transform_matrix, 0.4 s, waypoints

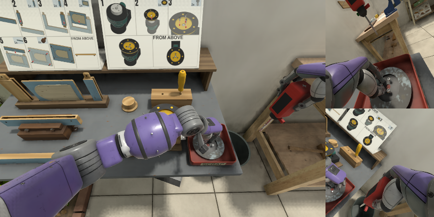R 415 -348 268, 0 0 -100, 98 21 0, 35, tips 15 21 124, 21 71 125, 4 72 126, -12 63 121. L 421 -182 28, 4 -6 -100, -46 89 -7, 10, tips 15 -34 124, 23 -59 126, 6 -59 125, -10 -41 66. Base. Head 0 50. Camera 140 0 561, 64 0 -77, 0 -100 0
right matrix: -0.210 0.978 -0.001 0.415 0.978 0.210 -0.003 -0.348 -0.003 -0.001 -1.000 0.268; gripper: 0.035; thumb: 0.015 0.021 0.124; index: 0.021 0.071 0.125; middle: 0.004 0.072 0.126; ring: -0.012 0.063 0.121
left matrix: -0.888 -0.458 0.035 0.421 -0.459 0.886 -0.059 -0.182 -0.004 -0.069 -0.998 0.028; gripper: 0.010; thumb: 0.015 -0.034 0.124; index: 0.023 -0.059 0.126; middle: 0.006 -0.059 0.125; ring: -0.010 -0.041 0.066
base: 0.000 0.000 0.000
head: 0.001 0.880

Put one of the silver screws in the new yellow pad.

right matrix: -0.210 0.978 0.000 0.415 0.978 0.210 -0.003 -0.348 -0.003 -0.001 -1.000 0.269; gripper: 0.021; thumb: 0.020 0.063 0.107; index: 0.020 0.045 0.116; middle: 0.005 0.057 0.120; ring: -0.012 0.061 0.120
left matrix: -0.889 -0.457 0.036 0.422 -0.459 0.887 -0.060 -0.183 -0.004 -0.070 -0.998 0.026; thumb: 0.015 -0.034 0.125; middle: 0.006 -0.060 0.125; ring: -0.010 -0.041 0.067
